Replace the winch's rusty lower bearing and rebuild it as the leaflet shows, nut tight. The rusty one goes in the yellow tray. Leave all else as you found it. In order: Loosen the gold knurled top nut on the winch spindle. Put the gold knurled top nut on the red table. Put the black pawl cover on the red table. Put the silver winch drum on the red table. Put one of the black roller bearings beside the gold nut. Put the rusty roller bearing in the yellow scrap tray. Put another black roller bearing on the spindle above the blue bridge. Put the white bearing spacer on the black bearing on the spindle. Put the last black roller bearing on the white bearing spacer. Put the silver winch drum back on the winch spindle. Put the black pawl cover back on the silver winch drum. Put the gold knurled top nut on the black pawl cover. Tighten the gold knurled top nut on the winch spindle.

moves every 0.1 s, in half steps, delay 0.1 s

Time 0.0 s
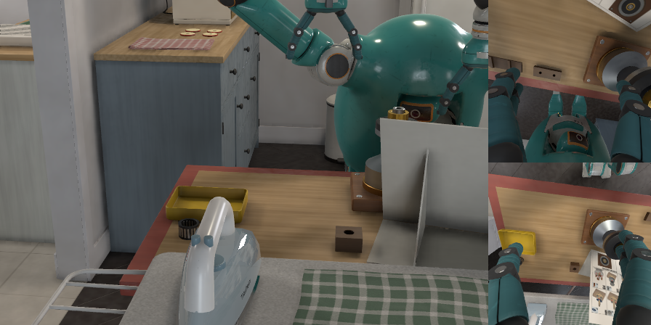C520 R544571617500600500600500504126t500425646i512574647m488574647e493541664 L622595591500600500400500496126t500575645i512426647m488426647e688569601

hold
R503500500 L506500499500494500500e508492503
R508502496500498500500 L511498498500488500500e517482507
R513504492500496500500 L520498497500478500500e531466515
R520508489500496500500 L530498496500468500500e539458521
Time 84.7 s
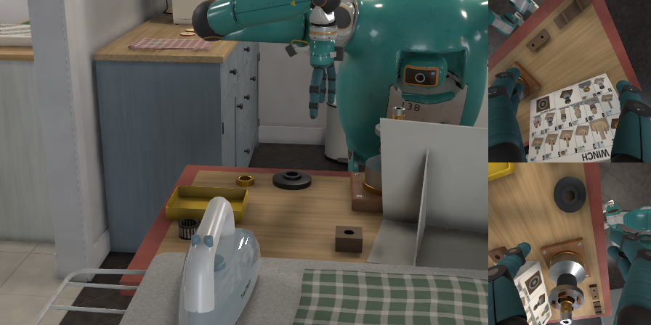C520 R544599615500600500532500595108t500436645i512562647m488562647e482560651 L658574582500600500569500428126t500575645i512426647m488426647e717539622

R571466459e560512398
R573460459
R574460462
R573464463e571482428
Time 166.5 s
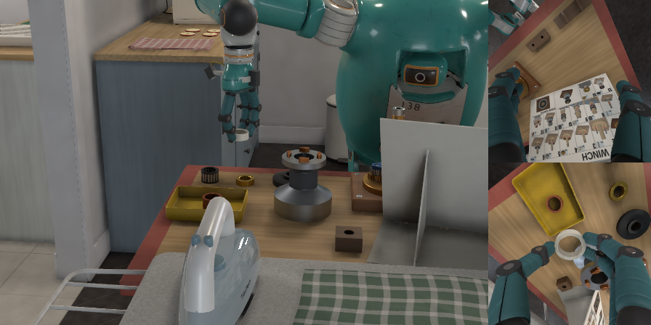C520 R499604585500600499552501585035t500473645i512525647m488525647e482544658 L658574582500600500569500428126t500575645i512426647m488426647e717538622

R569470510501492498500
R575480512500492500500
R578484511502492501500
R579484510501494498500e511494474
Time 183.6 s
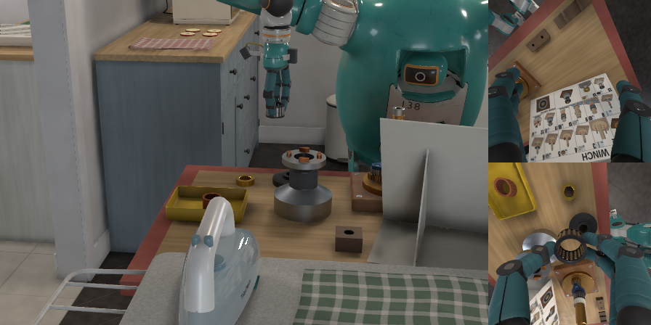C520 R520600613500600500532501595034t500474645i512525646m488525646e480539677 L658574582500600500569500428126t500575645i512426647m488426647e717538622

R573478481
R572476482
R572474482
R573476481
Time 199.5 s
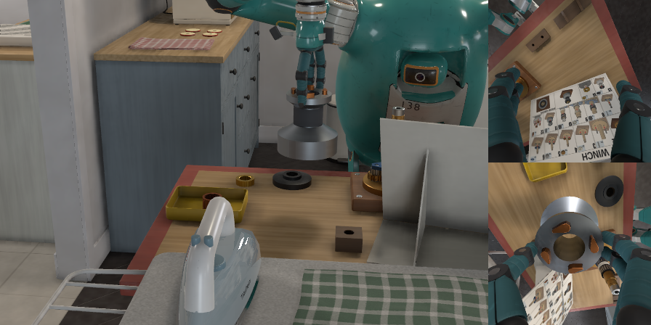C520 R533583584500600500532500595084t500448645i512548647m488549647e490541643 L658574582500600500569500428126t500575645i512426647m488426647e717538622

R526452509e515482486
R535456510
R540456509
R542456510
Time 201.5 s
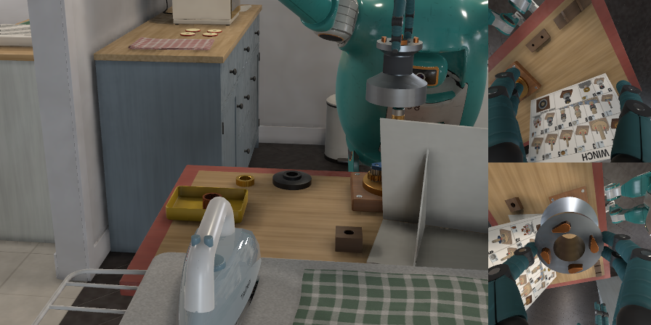C520 R580560596500600500532500595084t500448645i512548647m488549647e515526623 L658574582500600500569500428126t500575645i512426647m488426647e717538622

R505494503e502496501
hold
hold
R500500500
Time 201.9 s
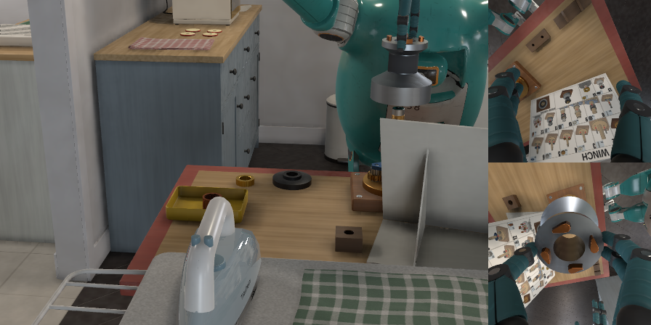C520 R582560597500600500532500595084t500448645i512548647m488549647e516525623 L658574582500600500569500428126t500575645i512426647m488426647e717538622

R500506500
R499514502
R500520503
R502524501
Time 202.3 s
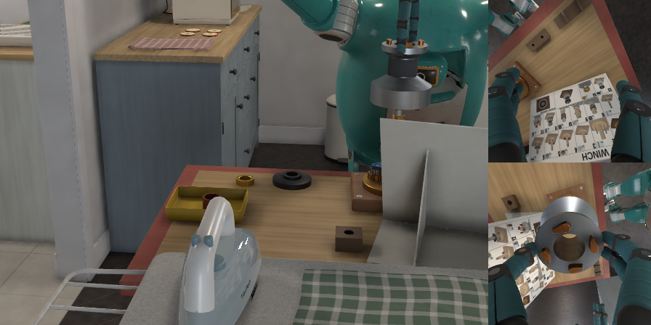C520 R582563597500600500532500595084t500448645i512548647m488549647e515526623 L658574582500600500569500428126t500575645i512426647m488426647e717538622

R502524501
R500524500
R499524502
R499524502
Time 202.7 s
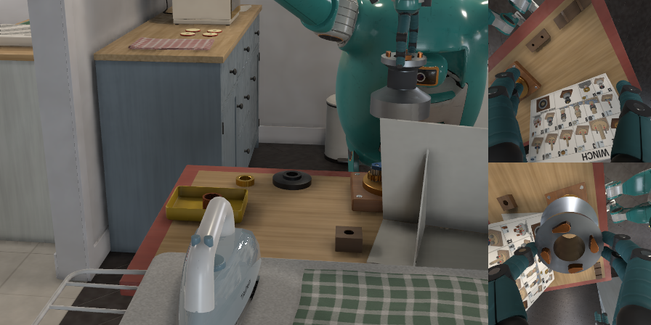C520 R582569597500600500532500595084t500448645i512548647m488549647e514529622 L658574582500600500569500428126t500575645i512426647m488426647e717538622

R499524502
R500524500
R502524501e497504500
R502522501e496506499
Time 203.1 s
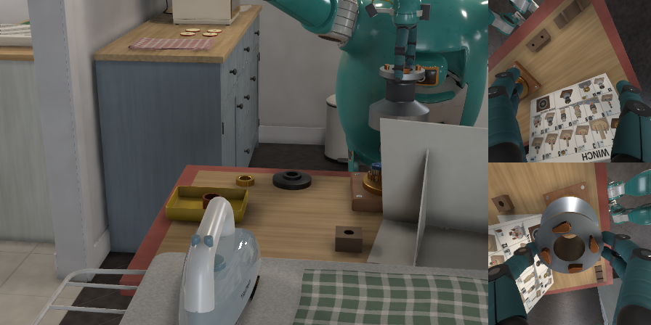C520 R582576597500600500532500595084t500448645i512548647m488549647e513532621 L658574582500600500569500428126t500575645i512426647m488426647e717538622

R499522502e496508499
R499522502e496508499
R499526502e497512498
R500522500e497510498
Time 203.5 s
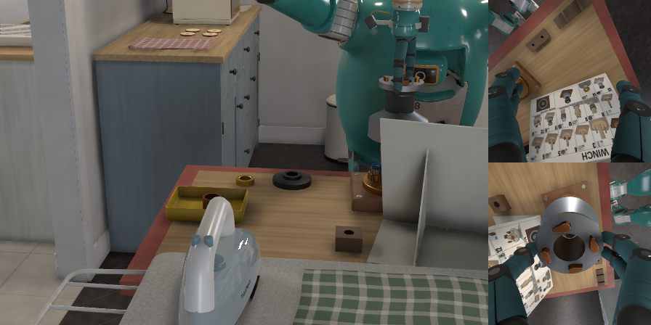C520 R582582597500600500532500595084t500448645i512548647m488549647e512534621 L658574582500600500569500428126t500575645i512426647m488426647e717538622

R502520501e497506498
R502516501e498504499
R502510501e501502498
R502504501
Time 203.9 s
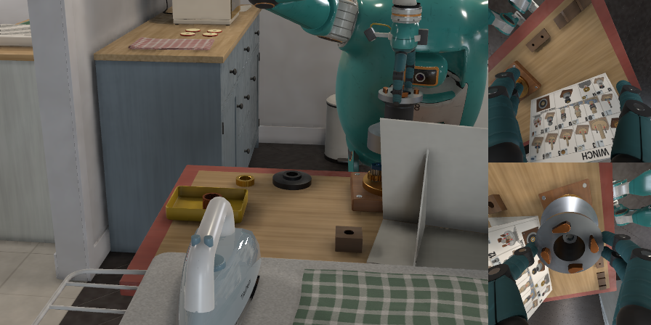C520 R582588597500600500532500595084t500448645i512548647m488549647e511536620 L658574582500600500569500428126t500575645i512426647m488426647e717538622

hold
hold
hold
hold
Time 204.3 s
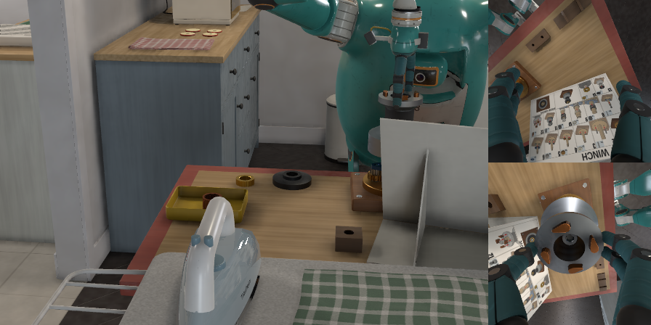C520 R582589597500600500532500595084t500448645i512548647m488549647e511536620 L658574582500600500569500428126t500575645i512426647m488426647e717538622

hold
hold
hold
R499496502t500533496m500474497
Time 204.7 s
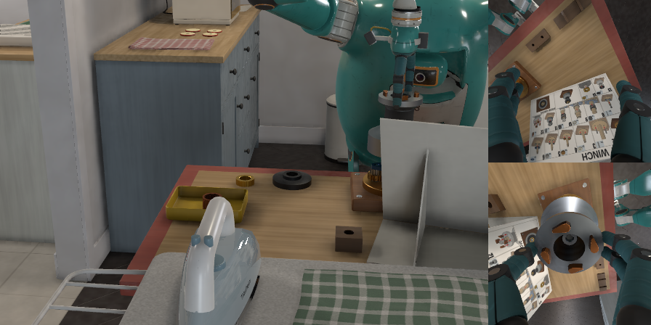C520 R582589597500600500532500595084t500448645i512548647m488549647e511536620 L658574582500600500569500428126t500575645i512426647m488426647e717538622

R499500502
R499502502
R500502503
R502502501
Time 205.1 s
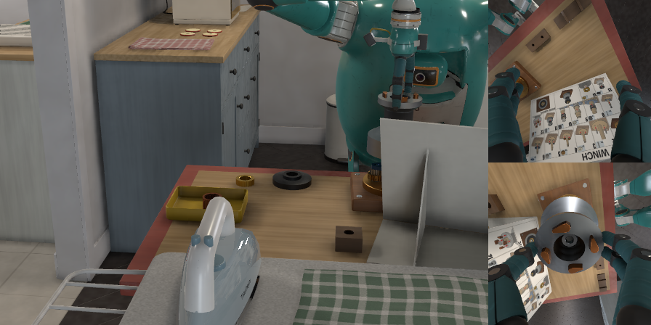C520 R582590597500600500532500595084t500448645i512549647m488549647e511537620 L658574582500600500569500428126t500575645i512426647m488426647e717538622

R500502500
R500502500
R500500500
R500500500
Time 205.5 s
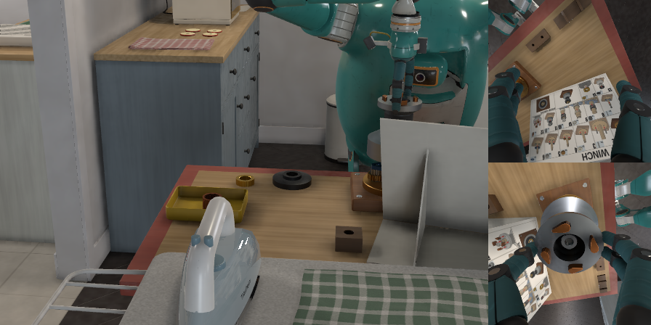C520 R582592597500600500532500595084t500448645i512549647m488549647e511538620 L658574582500600500569500428126t500575645i512426647m488426647e717538622

R502502501
R502502501
R499502502
R499502502
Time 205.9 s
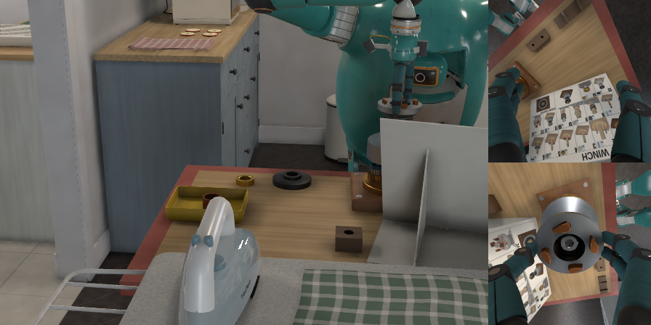C520 R582594597500600500532500595084t500448645i512549647m488549647e511538620 L658574582500600500569500428126t500575645i512426647m488426647e717538622

R500502500
R502502501
R502502501
R500500500
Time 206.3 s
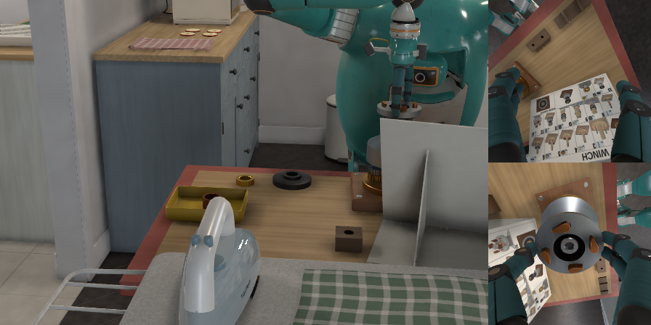C520 R582595597500600500532500595084t500448645i512549647m488549647e511539619 L658574582500600500569500428126t500575645i512426647m488426647e717538622

R500500500
R500502500
R500502500
R500500500
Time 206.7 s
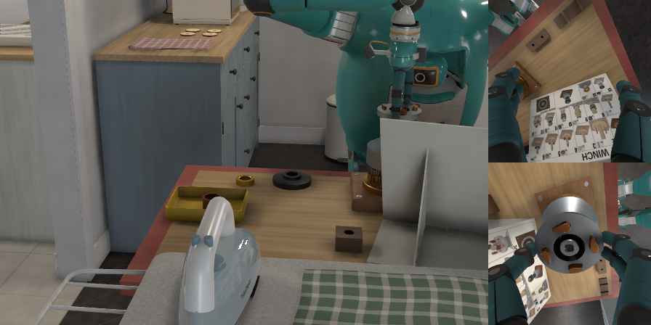C520 R582597597500600500532500595084t500448645i512549647m488549647e511540619 L658574582500600500569500428126t500575645i512426647m488426647e717538622

R500502500
R500504500
R500502500
R502502501
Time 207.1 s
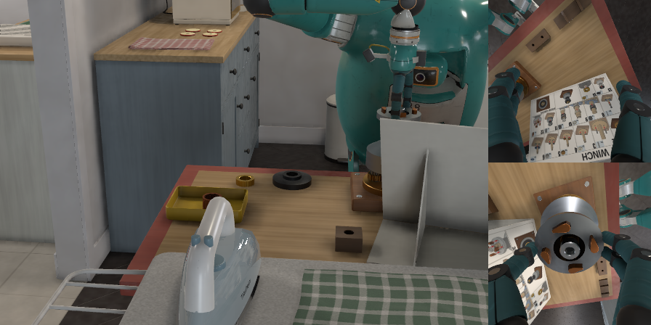C520 R582599597500600500532500595084t500448645i512549647m488549647e511541619 L658574582500600500569500428126t500575645i512426647m488426647e717538622

R502502501
R500502500
R500500500
R499500502
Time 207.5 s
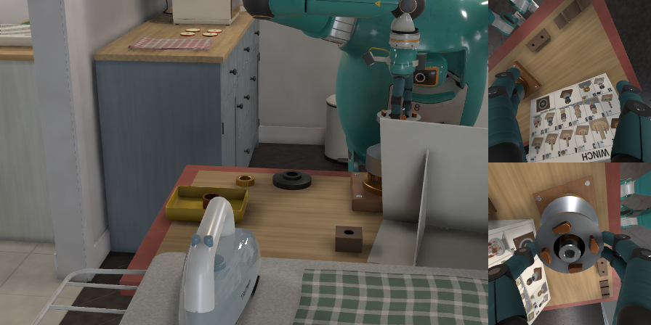C520 R582601597500600500532500595084t500448645i512549647m488549647e511542619 L658574582500600500569500428126t500575645i512426647m488426647e717538622

R499502502
R500502500
R500502500
R500502500
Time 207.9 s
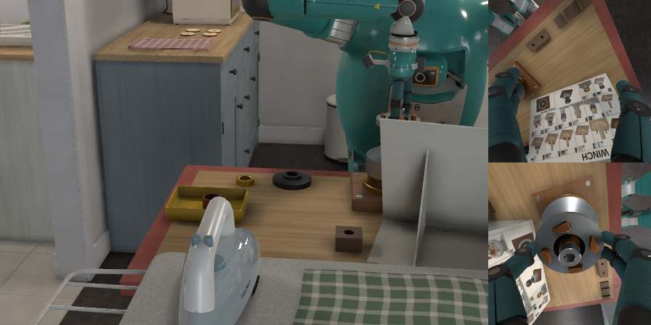C520 R582602597500600500532500595084t500448645i512549647m488549647e511542619 L658574582500600500569500428126t500575645i512426647m488426647e717538622

R502502501
R502500501
R502500501
R500502503
